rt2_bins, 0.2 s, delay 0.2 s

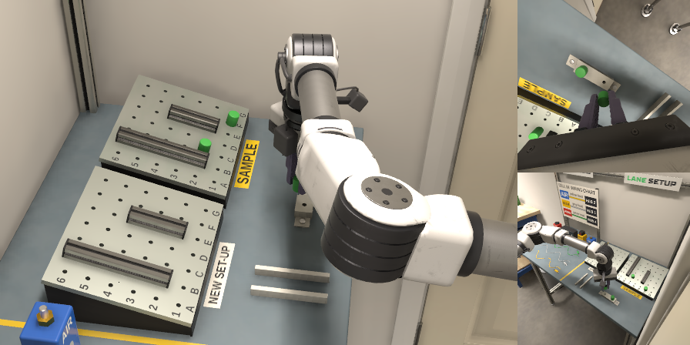R 658 -336 69, 3 -1 -100, -62 78 -3, 18. Camera 690 610 882, 3 -76 -64, -100 -4 1

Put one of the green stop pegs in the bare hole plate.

0 160 146 133 127 114 128 255
